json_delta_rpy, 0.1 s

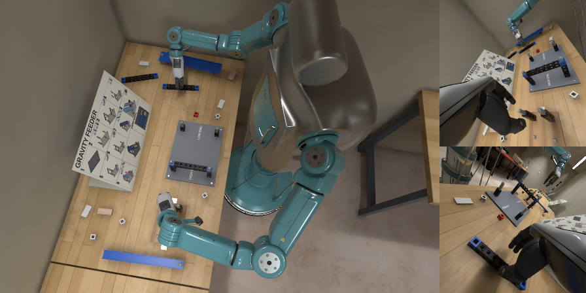R 413 -359 64, 0 0 -100, 15 99 0, 42, tips 15 18 125, 21 75 125, 4 75 125. L 487 260 209, 0 0 -100, -33 95 0, 23, tips 15 -20 124, 15 -73 126, 7 -44 74. Base. Camera 382 450 1282, -9 -35 -93, -99 12 5

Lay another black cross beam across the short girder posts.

{"right": {"position": {"x": 0.0, "y": 0.1, "z": -0.4}}}
